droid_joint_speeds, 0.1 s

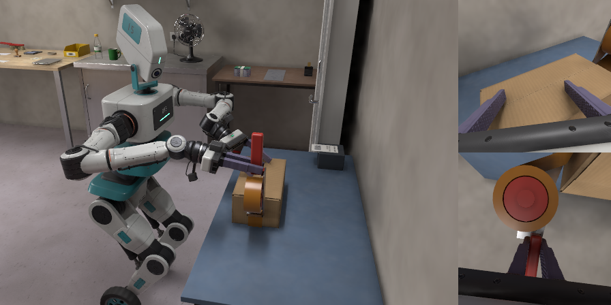R joints 109 83 -100 110 -138 28 -126, 632 -413 251, 98 7 -17, -7 100 0, 22. L joints 91 -4 -88 86 -149 76 80, 594 -167 132, 84 -26 -48, -29 -96 1, 128. Torso joints 237. Base. Camera 802 -1438 773, -23 88 -42, 97 25 1

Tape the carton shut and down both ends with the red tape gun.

[-0.04, -0.08, 0.06, 0.13, -0.19, 0.17, 0.23, 1.00, 0.00, 0.01, 0.00, 0.01, 0.00, 0.00, 0.00, 0.00, 0.000, 0.000, 0.000, 0.00]
